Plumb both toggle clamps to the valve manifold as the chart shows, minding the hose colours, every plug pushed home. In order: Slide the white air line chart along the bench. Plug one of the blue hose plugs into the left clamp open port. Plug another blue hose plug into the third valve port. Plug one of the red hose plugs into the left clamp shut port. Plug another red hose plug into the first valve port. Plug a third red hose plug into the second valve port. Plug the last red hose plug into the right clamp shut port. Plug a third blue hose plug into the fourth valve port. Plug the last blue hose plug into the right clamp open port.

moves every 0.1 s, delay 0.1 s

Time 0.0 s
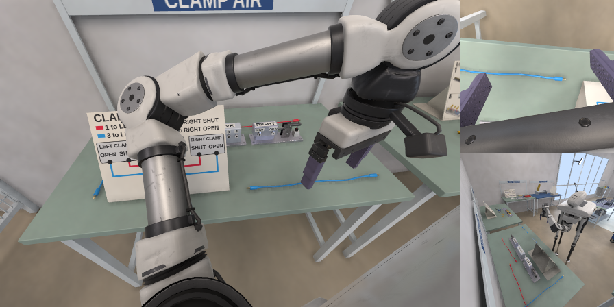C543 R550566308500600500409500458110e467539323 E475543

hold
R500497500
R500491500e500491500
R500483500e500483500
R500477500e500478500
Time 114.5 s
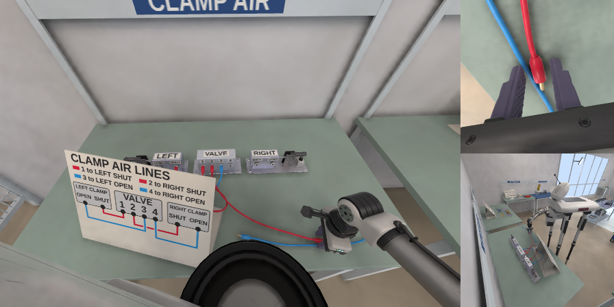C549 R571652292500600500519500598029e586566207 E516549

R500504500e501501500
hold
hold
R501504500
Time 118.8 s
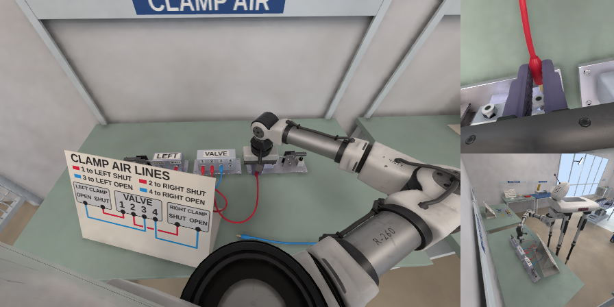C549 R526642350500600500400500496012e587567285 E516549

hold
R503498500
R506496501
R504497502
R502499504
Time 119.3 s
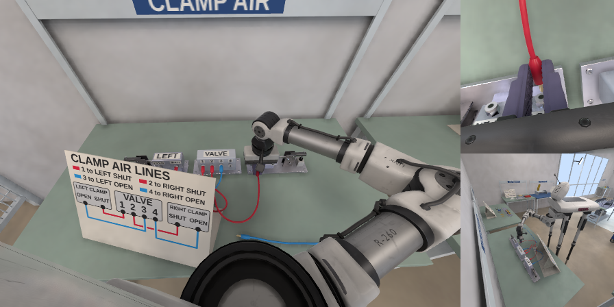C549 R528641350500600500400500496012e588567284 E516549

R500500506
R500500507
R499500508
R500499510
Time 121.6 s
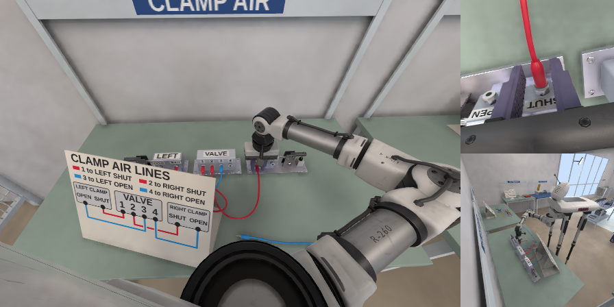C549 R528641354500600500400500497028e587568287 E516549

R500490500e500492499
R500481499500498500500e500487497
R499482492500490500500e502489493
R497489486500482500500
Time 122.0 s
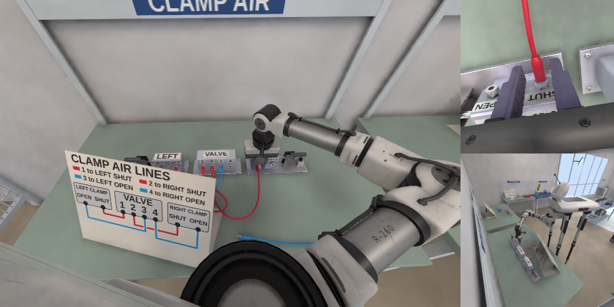C549 R528635354500600500400500493028e587564286 E516549

R497495483500476500500
R496500482500473500500
R496502481500473500500e504500490
R496502481500473500500e504499490
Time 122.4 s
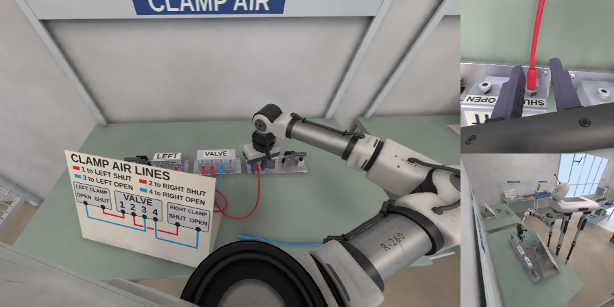C549 R526634346500600500409500458028e589564281 E516549

R496501481500473500500e504500490
R496501481500473500500e504501489
R496502481499473500500e504502490
R496502481499473500500e504501490
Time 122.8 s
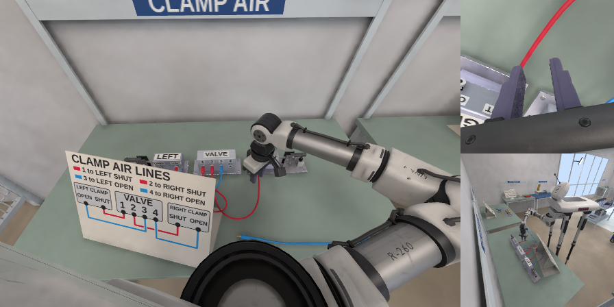C549 R524634338500600501434500425028e591564276 E516549

R496502480500473500500
R496502480500473500500
R497502482500475500500
R498502484500478500500
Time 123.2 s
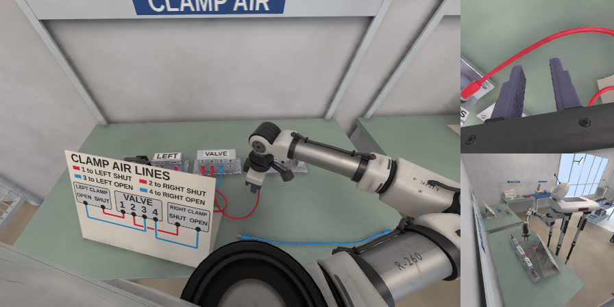C549 R523635329500600500470500405028e592565272 E516549

R498501487500483500500
R498500491500488500500
R499500496499494500500
R500500499499498500500e499496501
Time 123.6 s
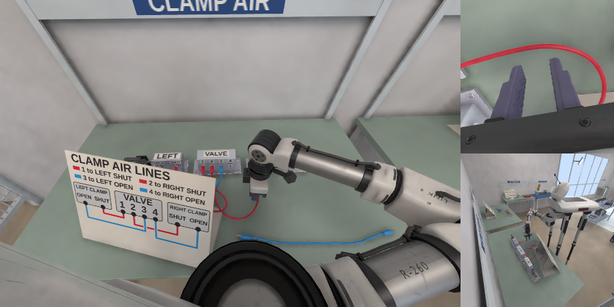C549 R522636324500600500493500400028e593566269 E516549

hold
R500500500
B499500500
B491502497
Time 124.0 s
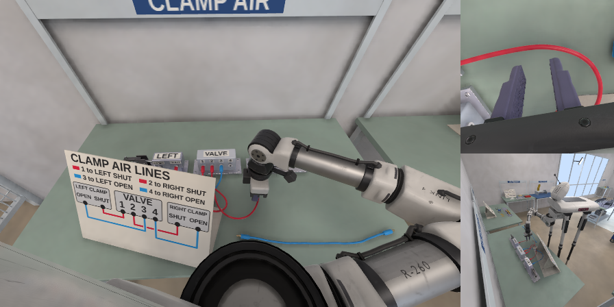C549 R522635324500600500493500400028e593565269 E516549

B476505492
B461507487
B452509484
B450510483
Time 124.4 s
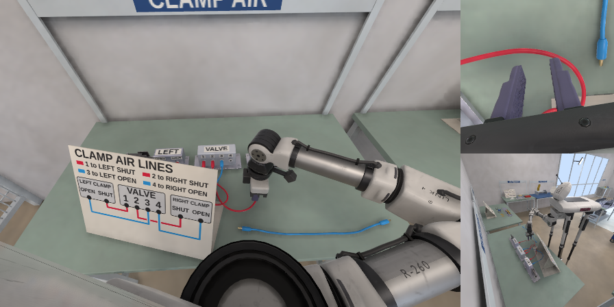C549 R522635324500600500493500400028e593565270 E516549

B455509485
B467506489
B483503494
R501502502500500500500
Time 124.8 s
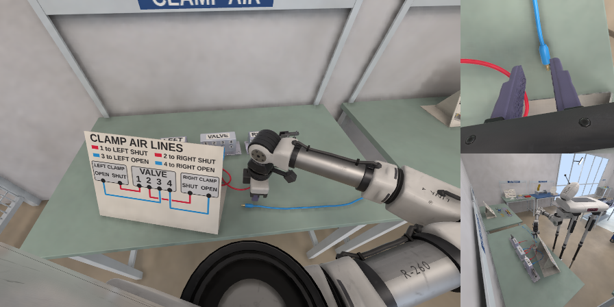C548 R522635325500600500493500400028e593565270 E516549

hold
hold
hold
hold
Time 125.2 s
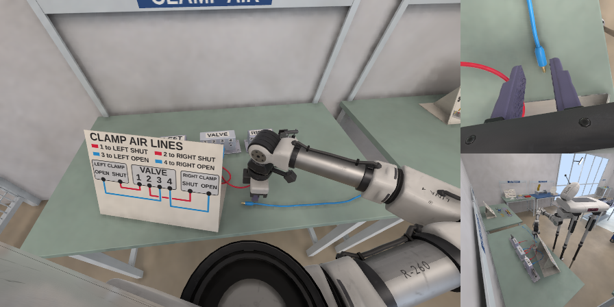C549 R522636324500600500493500400028e593565269 E516549

hold
R500502500
R497510500
R494519500
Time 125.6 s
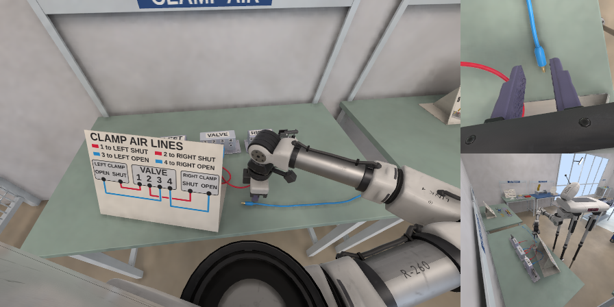C549 R522636324500600500493500400028e593566270 E516549

R492529500
R492534500
R495530500
R498523500
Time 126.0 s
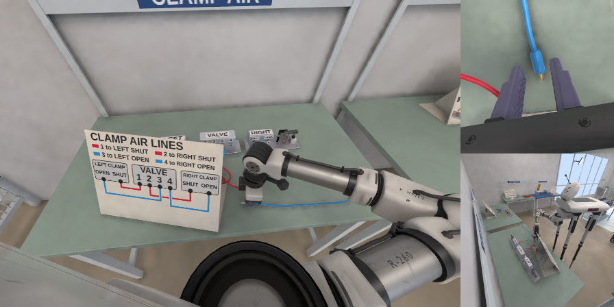C549 R518649324500600500493500400028e592574275 E516549

R499512500
hold
hold
hold
hold
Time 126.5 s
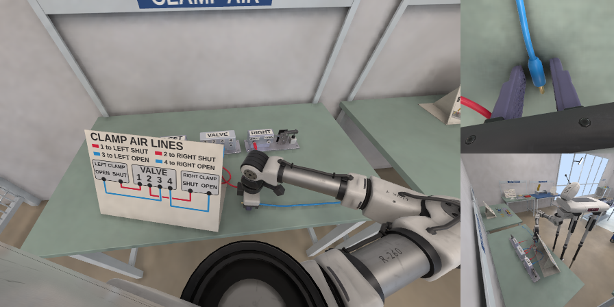C549 R518654324500600500493500400028e592576275 E516549

R501500500
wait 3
R500500500500499500472
hold
R500500500500500500500
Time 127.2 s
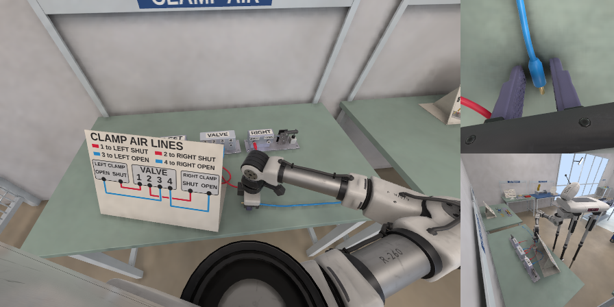C549 R518654324500600500494500400028e592575275 E516549

hold
hold
hold
hold
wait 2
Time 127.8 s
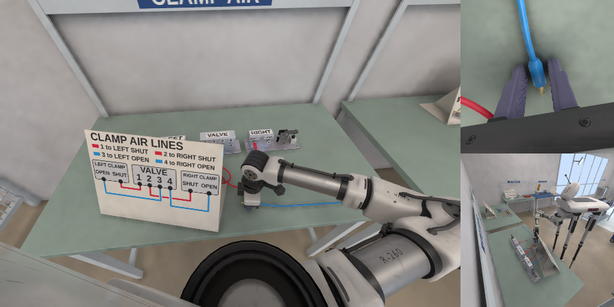C549 R518654324500600500494500400013e592576275 E516549

hold
hold
hold
R500490500
R500478501e500484499
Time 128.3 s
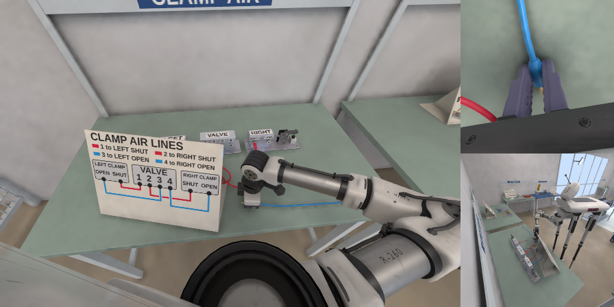C549 R518651324500600500494500400012e592575275 E516549

R500467501e500479497
R502458503e500476495
R506452507e500475492
R510448513500501500500e499474493
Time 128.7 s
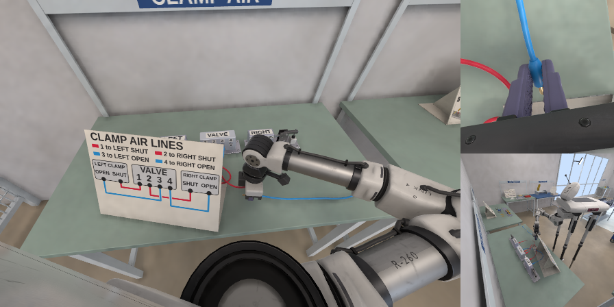C549 R520632327500600500494500400012e592564273 E516549

R510449521500502500500e496477499
R509453529499504500500e493478509
R501466540499509500500e488483525
R493479550500514500500e483487538
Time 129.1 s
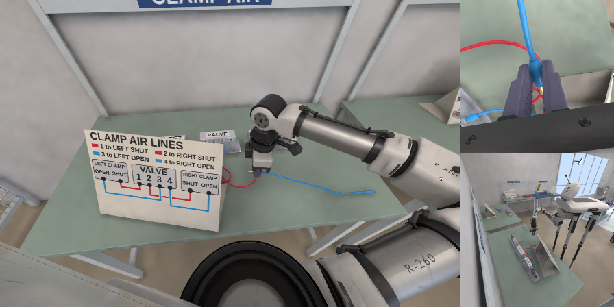C549 R522613341500600499484499401012e589555277 E516549

R486493553500516500500e479493545
R482503553501517500500e476497546
R480509551501520500500e474501544
R480513546501522500500e474504539
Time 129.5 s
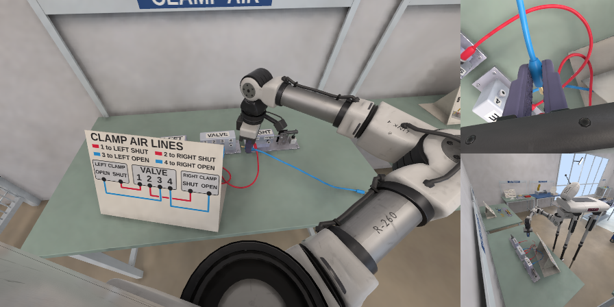C549 R515614361499600499461499408012e579553297 E516549

R483515535501524499500e478504530
R486516524501526499500e484504521
R489517513501527500500e490504514
R491517506501526500500e494504509
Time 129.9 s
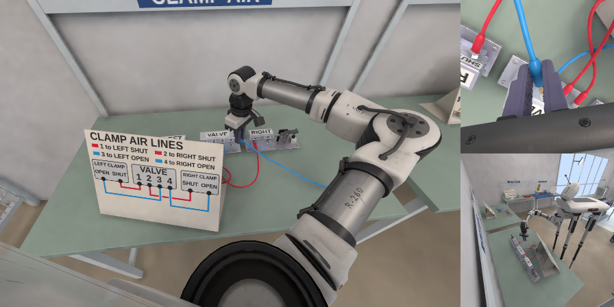C549 R509621372500600500429500429012e571555307 E516549

R492517504500526500500e495504507
R492517503500526500500e494505507
R491517503500526500500e494505507
R492518503500525500500e494505507
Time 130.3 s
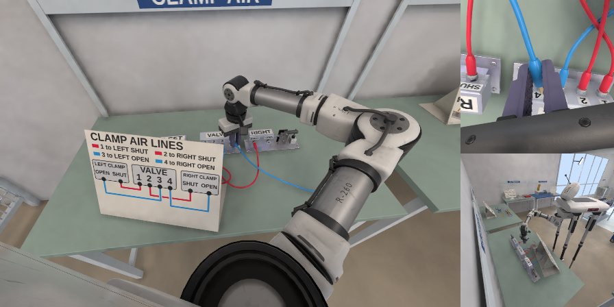C549 R505628374500600500407500462012e568557310 E516549

R492523505500523500500e494508509
R492527506500519500500e493512510
R495525506501511500500e494512508
R498520504501504500500e497511505
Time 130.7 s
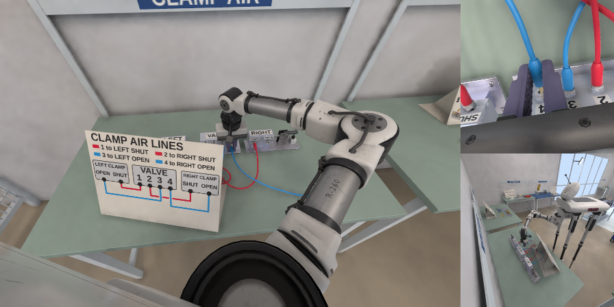C549 R502639376500600500401500489012e565562314 E516549

R499510502e499506502
Re499502501
R500500500
hold
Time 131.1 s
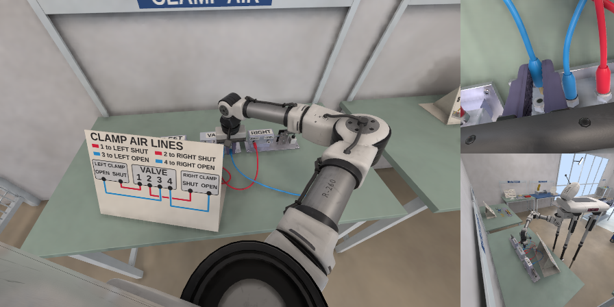C549 R502642377500600501401500489012e565563315 E516549

R501500501
R503500502
R505499503
R504499504
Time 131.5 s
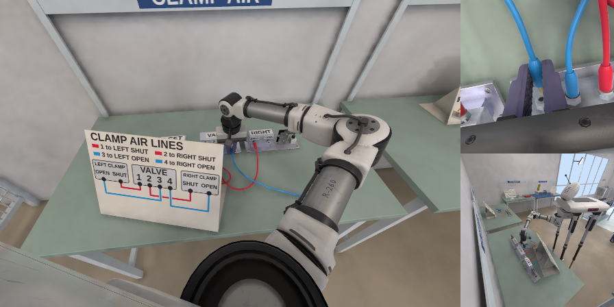C549 R504642378500600501401500489012e565563315 E516549

R501500505
R499501507
R499500508
R499500509
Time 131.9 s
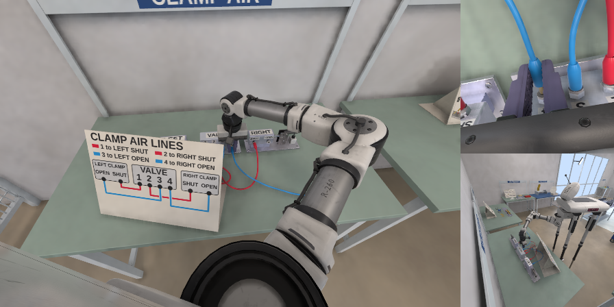C549 R503642380500600500401500489012e564564316 E516549

R500500511
R500500512
R500500513501501500500
R501500512
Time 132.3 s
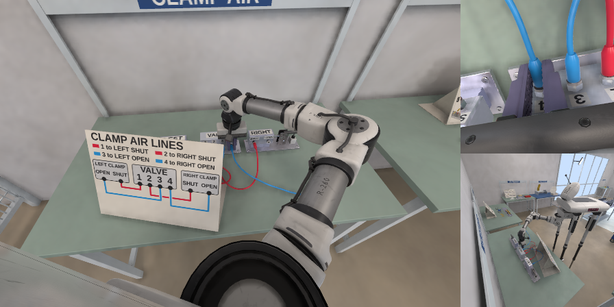C549 R503642383500600498401500489012e562565318 E516549

R501501508
R502501504e502496498
R502501499e504494496
R502501498
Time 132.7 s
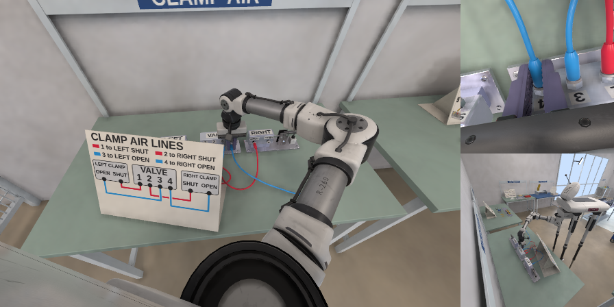C549 R503642382500600500401500490012e563564317 E516549

hold
hold
R501500498499500500516
hold
hold
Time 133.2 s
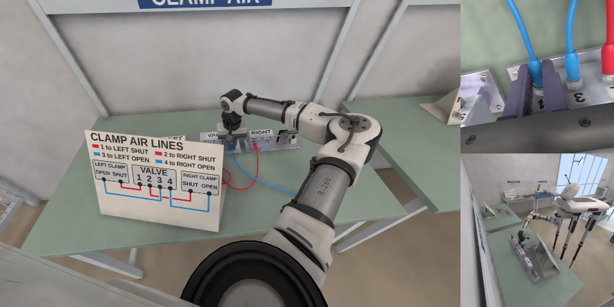C549 R503642382499600500401499489012e563564317 E516549

R502500498
hold
hold
hold
hold
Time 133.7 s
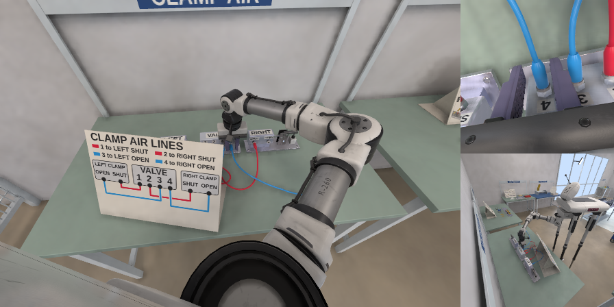C549 R503642382500600500401500490028e563564317 E516549

R500491500
R503482498500502500500
R515481491500509500500
R528487482500517500500e522486477
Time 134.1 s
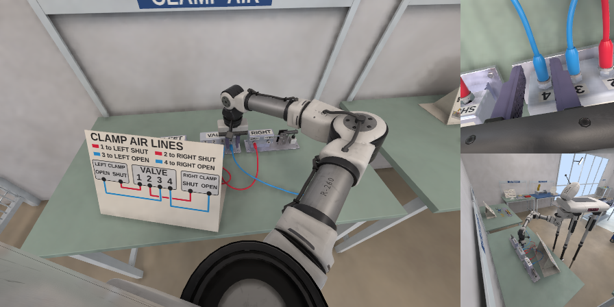C549 R506636380500600500400500495028e566561314 E516549

R538493477500523500500e527486469
R543497474500526500500e529489464
R544499472500527500500e528491461
R544499472500527500500e525491460
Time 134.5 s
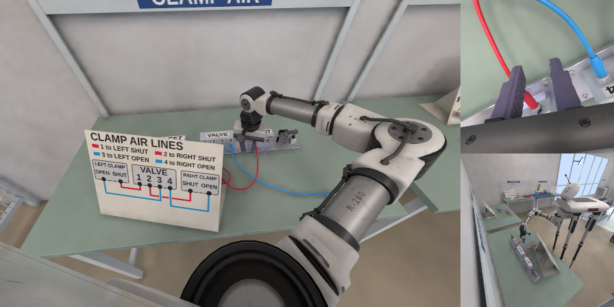C549 R524634369500600501405500533028e578556299 E516549

R544499472499527500500e523492460
R544500473499527500500e520493460
R545500473500526500500e517492458
R545499472500526500500e515492457
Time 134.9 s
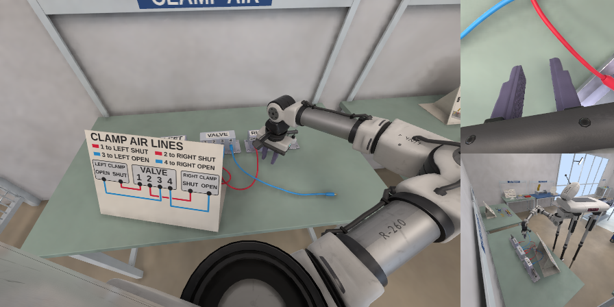C549 R543634357500600501426500568028e587552280 E516549

R545499472499527500500e512493458
R545500472499527500500e509494460
R544500473500526500500e507494461
R543498473500526500500e505493462
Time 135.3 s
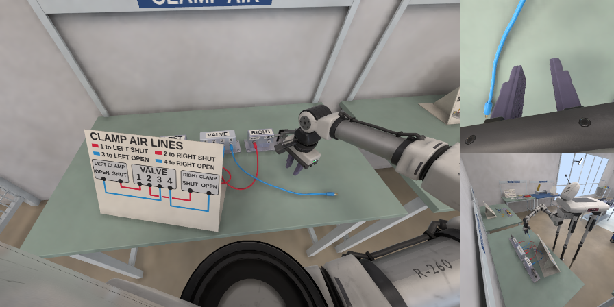C549 R563633344500600500459500591028e591549262 E516549

R543498473500527500500e502494464
R544498474500527500500e500495466
R542499475499524500500e501501468
R537499476499521499500e503512470
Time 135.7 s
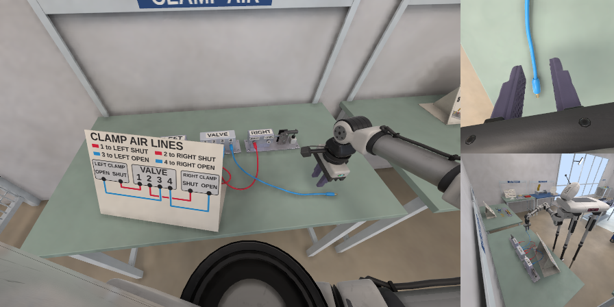C549 R581633333499600500498500600028e592548246 E516549

R528500482500517499500
R519500488500512500500
R510500494500506500500
hold
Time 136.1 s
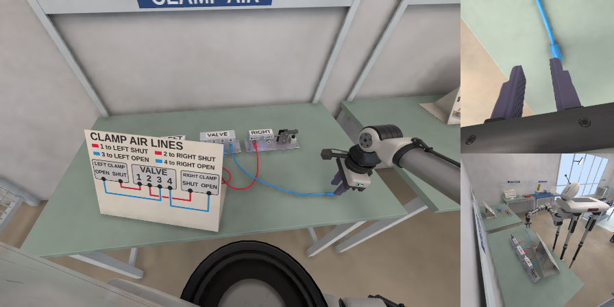C549 R590632327500600500517500599028e592551239 E516549

hold
hold
hold
R502507503500498500500
R505516506500496500500
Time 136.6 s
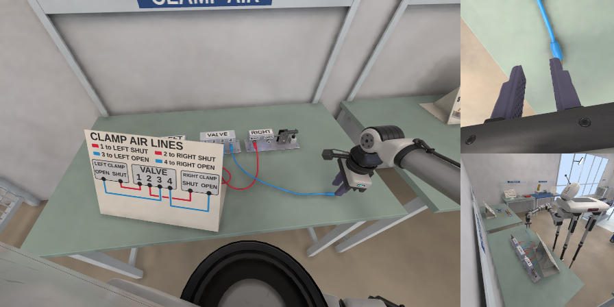C549 R591633327500600500516500599028e592552240 E516549

R508525510500494500500
R510530511500492500500
R509531510500493500500e504518514
R507529508500494499500
